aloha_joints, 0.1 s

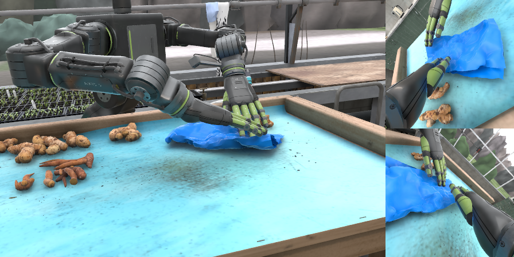R joints 78 66 -81 73 124 -55 -57, 554 -375 913, 11 14 -98, 63 75 18, 28, tips 56 104 74, 27 141 99, 5 154 102, -17 146 97, -40 123 85. L joints 84 -4 -87 68 70 -61 26, 511 -176 899, -5 7 -100, -64 76 8, 31, tips 54 -102 77, 26 -142 99, 4 -154 102, -17 -143 100, -39 -123 85. Torso joints 376. Camera 843 -971 1181, -48 82 -31, 87 49 -5
[1.467, -0.078, -1.522, 1.180, 1.216, -1.067, 0.446, 0.32, 0.054, -0.102, 0.077, 0.026, -0.142, 0.099, 0.004, -0.154, 0.102, -0.017, -0.143, 0.100, -0.039, -0.123, 0.085, 1.356, 1.156, -1.408, 1.272, 2.168, -0.966, -0.994, 0.30, 0.056, 0.104, 0.074, 0.027, 0.141, 0.099, 0.005, 0.154, 0.102, -0.017, 0.146, 0.097, -0.040, 0.123, 0.085, 0.376]

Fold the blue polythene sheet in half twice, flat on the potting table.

[1.461, -0.080, -1.526, 1.178, 1.208, -1.062, 0.449, 0.32, 0.054, -0.102, 0.078, 0.027, -0.141, 0.100, 0.004, -0.154, 0.102, -0.018, -0.143, 0.099, -0.039, -0.122, 0.086, 1.282, 1.139, -1.376, 1.208, 2.254, -0.973, -1.084, 0.30, 0.056, 0.104, 0.074, 0.026, 0.142, 0.099, 0.005, 0.154, 0.102, -0.018, 0.148, 0.094, -0.040, 0.123, 0.085, 0.376]
